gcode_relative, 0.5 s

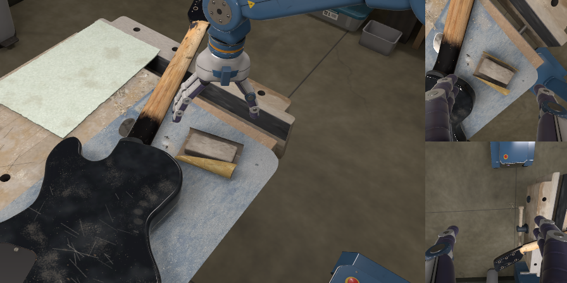R 661 -225 215, 0 0 -100, 0 100 0, 126, tips 0 -75 146, 12 74 147, -12 74 147. L 631 225 123, 1 0 -100, -77 -64 -1, 126, tips 0 75 145, 12 -74 147, -12 -74 147. Camera 325 786 739, 32 -59 -74, -82 -56 9

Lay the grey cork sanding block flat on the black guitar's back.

T2 G91 G1 X-3.0 Y1.1 Z-36.2 A0.5 B-0.3 C-18.9 S126.1
